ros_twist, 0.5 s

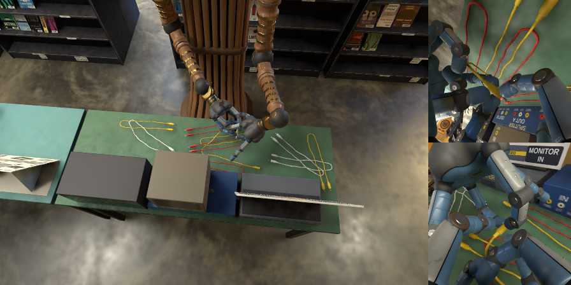R 497 148 896, 69 66 -31, 26 -62 -74, 27, tips 0 -22 178, -26 0 114, 0 25 179, -34 0 132. L 523 149 886, -5 -62 -79, 9 78 -62, 6, tips 0 13 161, 127 0 170, 0 -12 160, -126 0 173. Base. Camera 1098 122 2061, -41 -6 -91, -9 100 -3

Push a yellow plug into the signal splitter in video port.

right_twist: {linear: {x: 0.011, y: 0.011, z: -0.004}, angular: {x: 0.00, y: 0.00, z: 0.00}}
right_gripper: {position: 0.028}
right_thumb: {thumb_x: 0.000, thumb_y: 0.000, thumb_z: 0.000}
right_index: {index_x: 0.000, index_y: 0.000, index_z: 0.000}
right_middle: {middle_x: 0.000, middle_y: 0.000, middle_z: 0.000}
right_ring: {ring_x: 0.000, ring_y: 0.000, ring_z: 0.000}
left_twist: {linear: {x: 0.000, y: 0.000, z: 0.000}, angular: {x: 0.00, y: 0.00, z: 0.00}}
left_gripper: {position: 0.000}
left_thumb: {thumb_x: 0.000, thumb_y: 0.000, thumb_z: 0.000}
left_index: {index_x: 0.000, index_y: 0.000, index_z: 0.000}
left_middle: {middle_x: 0.000, middle_y: 0.000, middle_z: 0.000}
left_ring: {ring_x: 0.000, ring_y: 0.000, ring_z: 0.000}
cmd_vel: {linear: {x: 0.000, y: 0.000}, angular: {z: 0.000}}
